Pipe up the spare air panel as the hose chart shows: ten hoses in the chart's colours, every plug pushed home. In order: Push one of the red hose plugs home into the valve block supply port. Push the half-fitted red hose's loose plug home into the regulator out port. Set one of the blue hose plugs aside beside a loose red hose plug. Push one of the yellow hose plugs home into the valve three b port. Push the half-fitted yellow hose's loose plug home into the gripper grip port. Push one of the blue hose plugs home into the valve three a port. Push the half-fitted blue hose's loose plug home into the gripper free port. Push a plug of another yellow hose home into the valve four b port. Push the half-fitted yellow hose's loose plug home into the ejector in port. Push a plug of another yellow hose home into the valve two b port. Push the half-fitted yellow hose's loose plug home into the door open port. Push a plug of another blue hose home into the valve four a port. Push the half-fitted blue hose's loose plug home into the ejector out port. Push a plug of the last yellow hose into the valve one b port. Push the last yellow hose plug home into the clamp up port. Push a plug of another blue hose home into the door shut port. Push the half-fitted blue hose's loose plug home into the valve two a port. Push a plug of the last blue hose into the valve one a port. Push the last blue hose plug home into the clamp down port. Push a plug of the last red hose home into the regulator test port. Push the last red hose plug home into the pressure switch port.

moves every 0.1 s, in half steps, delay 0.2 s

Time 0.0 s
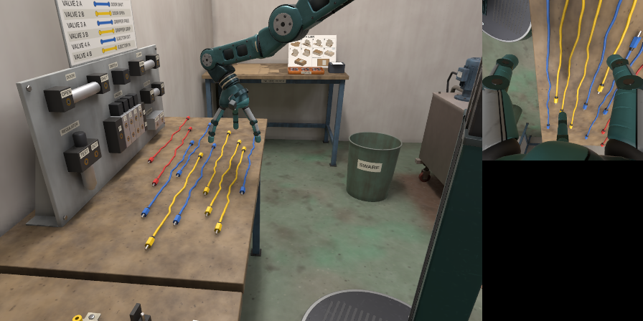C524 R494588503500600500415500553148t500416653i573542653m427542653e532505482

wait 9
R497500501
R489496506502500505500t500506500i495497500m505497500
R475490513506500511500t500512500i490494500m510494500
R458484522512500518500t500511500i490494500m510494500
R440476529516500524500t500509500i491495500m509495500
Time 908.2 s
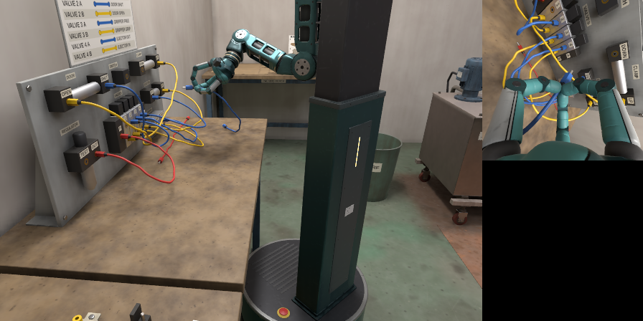C524 R458560543414550487462455580002t500488637i506503634m491505637e555539531

R508560428502466490500t500507495i495497496m510494493
R508564430502466490500i494496496m511494492
R506566433504468491500t500508494i494496495
R507568436504470491500i493496495m512493491
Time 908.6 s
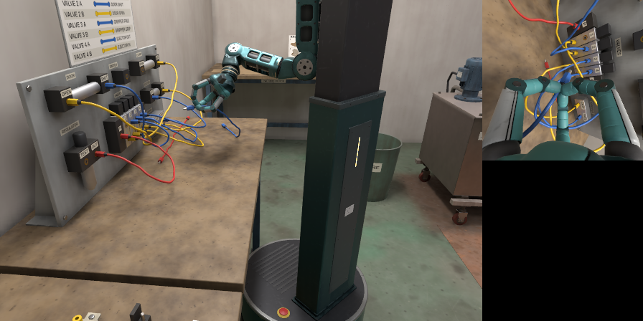C524 R460574526423555468441457568001t500489637i505503634m492505637e555539532

R509568437504470491500t500509493i492496494m513493490
R509570441506472492500m513492490
R509572443506472492500
R509568447506474492500
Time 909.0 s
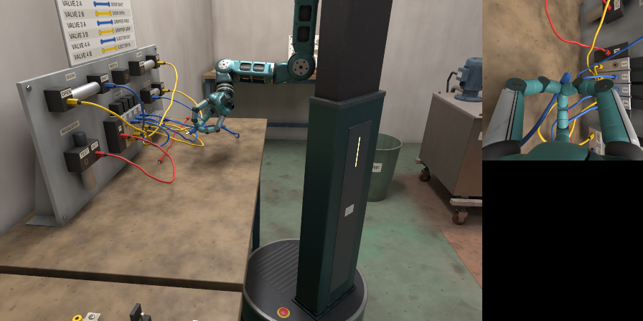C524 R462589511436561453424460551001t500489637i505503634m492505637e550540535

R509560452506478492500
R510552461508480492500
R509544469507484494500
R508536475504488495500
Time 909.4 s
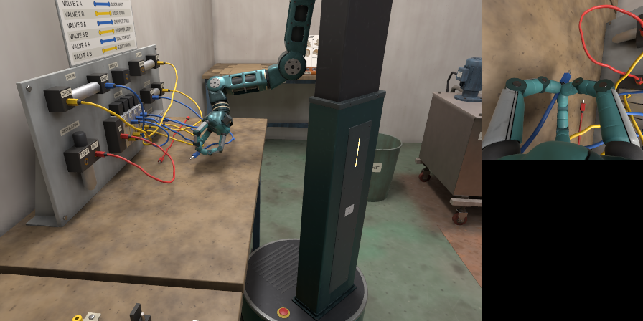C524 R464604499450566445414463534001t500489637i505503634m492505637e541539535

R507528479503490497500
R504518486503492499500t500508494i493496495m512493491
R503512493503494499500t500507495i495497496m510494493
R502506496
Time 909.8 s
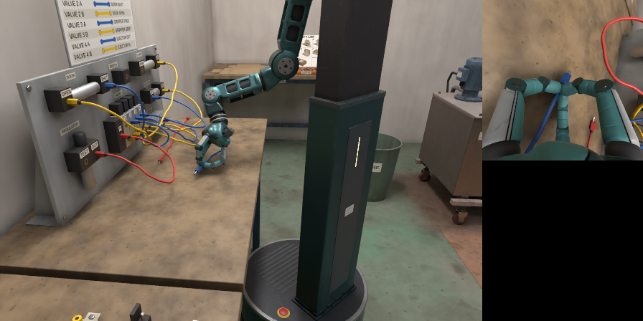C524 R466613493457570443410464523001t500489637i505503634m492505637e535538534

hold
hold
R500500500
R500502500t500502496i500500498m505497495
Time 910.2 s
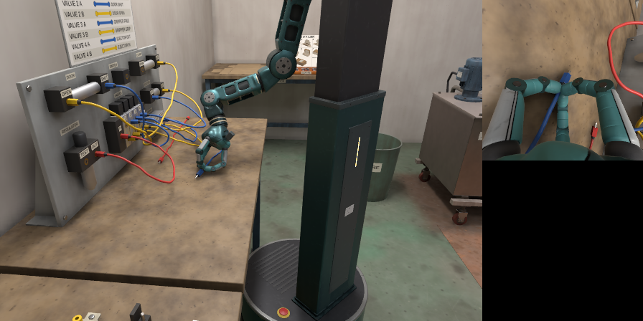C524 R467614492459571442409464520001t500489637i505503634m492505637e533538534

R500504500t500493500i509505501m495503498
Rt500488499i516509502m488507499
R500502500t500487501i516509503m487507500
Rt500492500i510506502
Rt500497500m496502501
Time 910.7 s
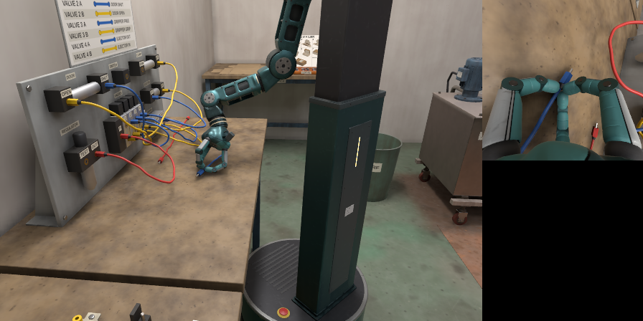C524 R467615492459571442409464521013t500483636i511506635m488507635e533538533

hold
hold
Rt500501500
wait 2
R500500496501496498500
R499500493503490497500
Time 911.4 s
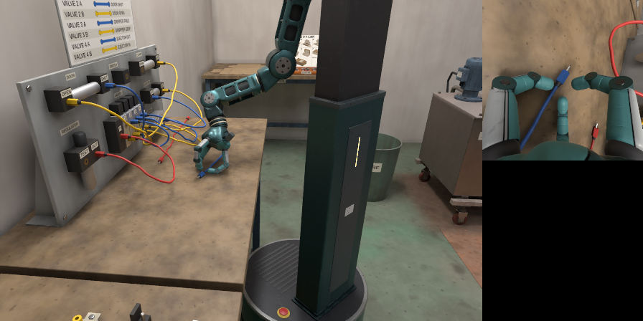C524 R467615492459571442409464521032t500476637i521512637m479512637e533538533

R496502488503484497500
R495504485503482497500
R497504486505482498500
R499506487505484498500
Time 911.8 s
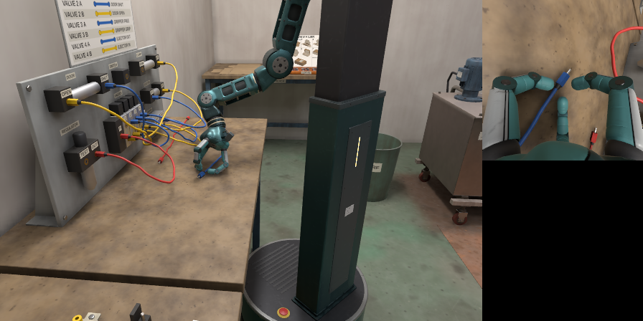C524 R467615490464572441407465514032t500476637i521512637m479512637e529537533

R500506489503488497500t500499500
R500508494
R500508496500498500500
R502508496500498500500
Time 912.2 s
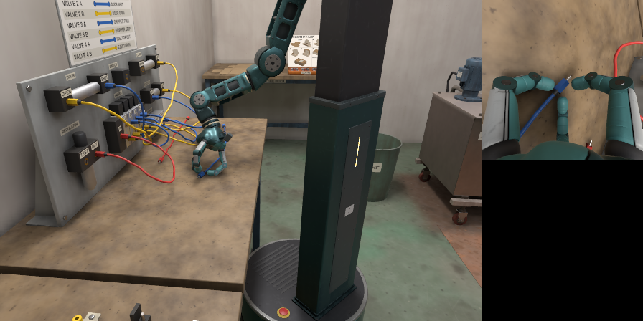C524 R466616488473575440406467502031t500477636i521512637m479512636e523535531

hold
R501508498t500498502
hold
hold
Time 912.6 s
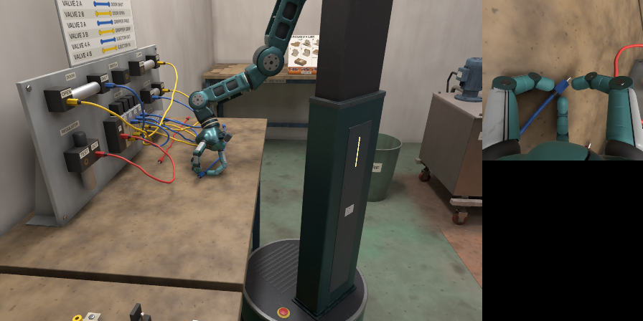C524 R466616488474575440406467500031t500477636i521512637m479512636e522535531

R501504498
R501500498
Rt500498501
R502500501
R501504503
R502508501
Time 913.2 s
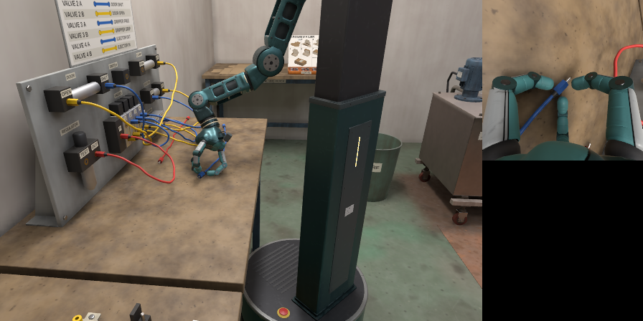C524 R466616487474575439405467500032t500475637i521512637m479512636e522535531

R502510501
hold
hold
Rt500503500i497498500m502499500
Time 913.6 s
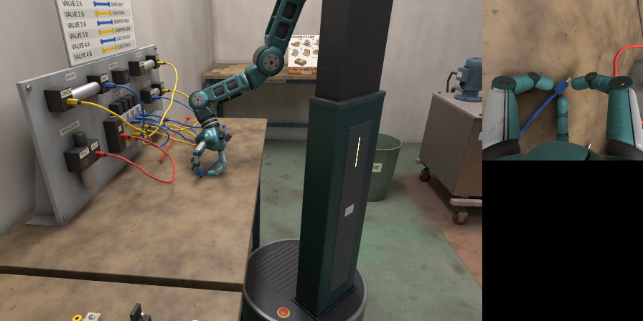C524 R467616487474575439406467500032t500475637i521512637m479512636e522535531

Rt500509500i493496500m507496500
Rt500505500i497498500m503498500
R500508500t500503498i495497497m505497498
Rt500506496i491495494m508495495
Rt500508495i489494492m511494493
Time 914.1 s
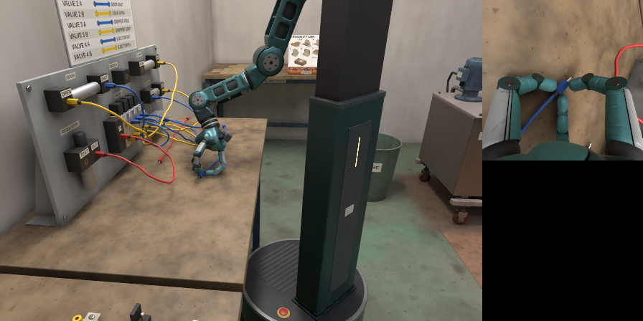C524 R467616488474575440406467500021t500482636i517510637m483510636e522535531

Ri492495495
Rt500507497i495497498m509495495
Rt500507496i498499500
hold
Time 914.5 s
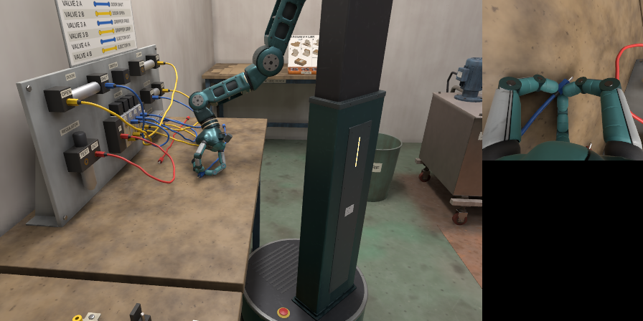C524 R466616488474575440406467500011t500483635i507504630m486508634e522535531

hold
hold
hold
hold
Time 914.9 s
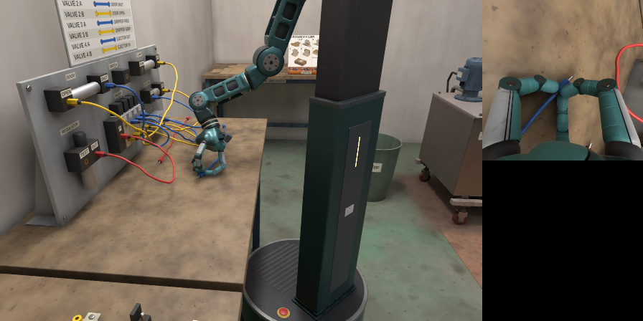C524 R466616488473575440406467500009t500484635i505503630m487508635e522535531

hold
hold
R501498498
R501490498
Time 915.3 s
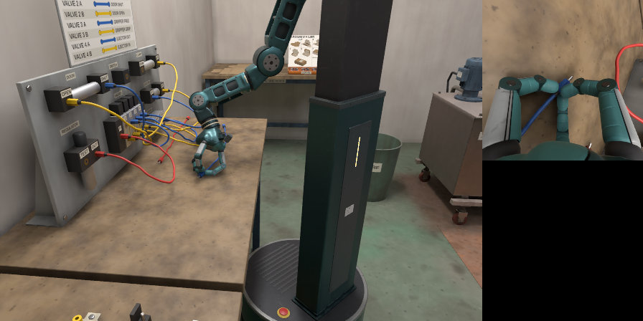C524 R466616488473575440406467500009t500484635i505503630m487508635e522535531

R501478498t500506497i501501501m507496495
R500470500t500503498i504503503m504498497
R499472502t500502499i505503504m503498498
R502478501
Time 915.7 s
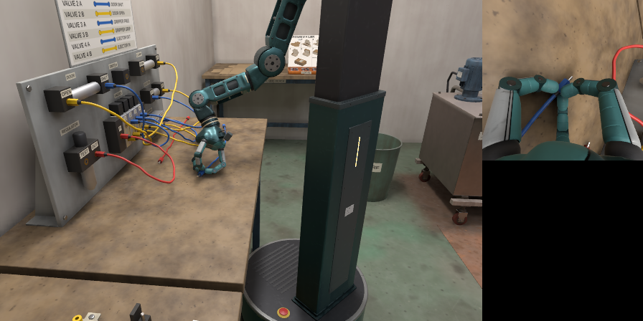C524 R467614487474575439406467500009t500484635i505503630m486508635e524536531

R500486500
hold
Rt500504499i499499500m505497498
R500500500
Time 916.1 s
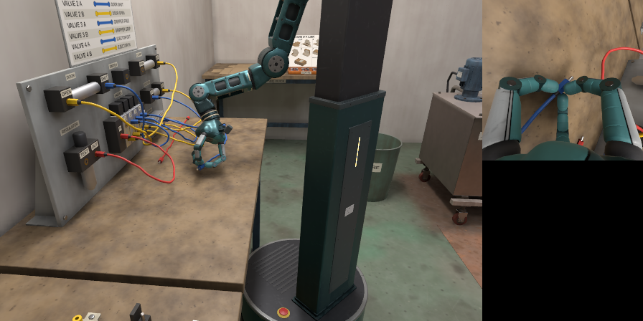C524 R467609488474575439406467500013t500484635i510506634m486508635e526536531

R500502500
R500510500
R500516500
R500522500
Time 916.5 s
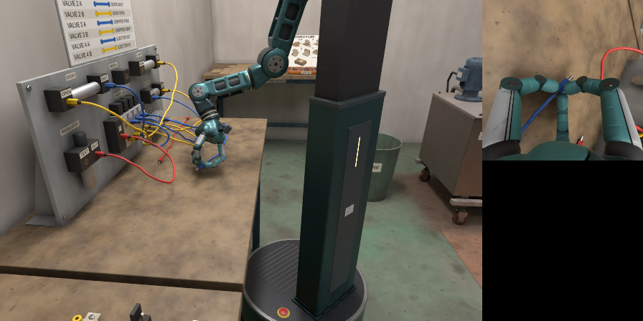C524 R467609488474575439406467500012t500484636i509505634m486508636e526536531

R500526500
R500520500
R499512502
hold
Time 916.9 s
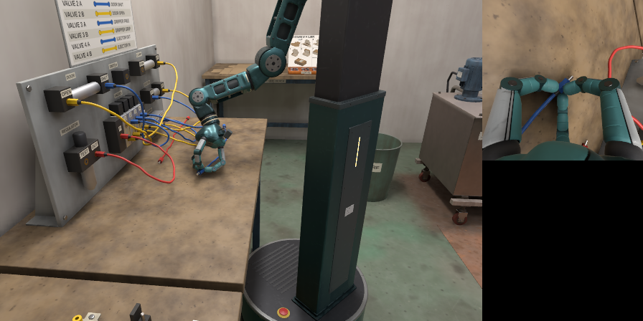C524 R467614487474575439406467500012t500484637i509505634m486508636e524536531

hold
R500500500
hold
Rt500503498m504498498
Rt500501499m501499499
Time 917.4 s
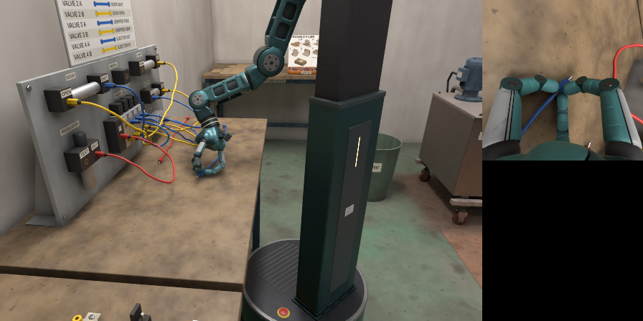C524 R466616488474575439406467500012t500484637i509505634m486508636e523535531

Rt500499500m499500500
Rt500498500i501501500m499501500
Rt500497500i502501500m498501500
Rt500497500i503502500m497502500
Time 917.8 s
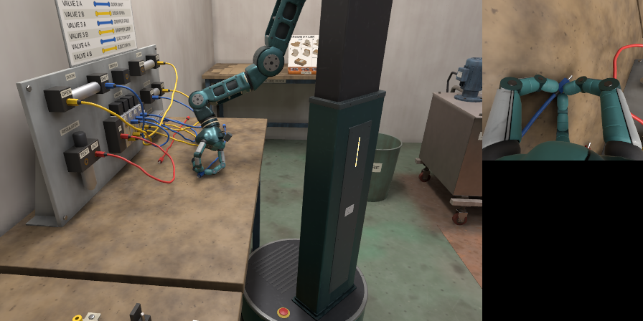C524 R466616488474575439406467500012t500484637i509505634m486508636e522535531

Rt500495500i507504501m495503500
Rt500494500i509505502m495503500
Rt500496500i508505502
hold
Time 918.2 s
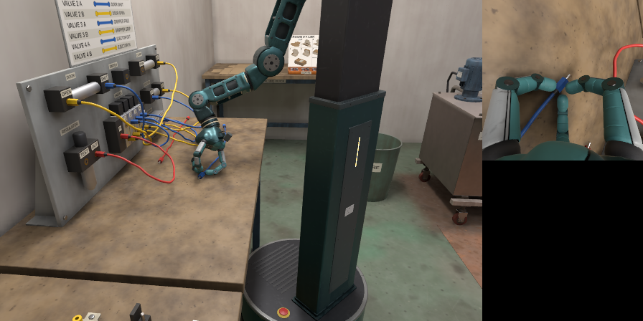C524 R466615488474575439406467500022t500479637i514508634m482510636e522535531

Ri503502501m499501500
hold
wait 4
R500500496500494500500
R499502491500488500500
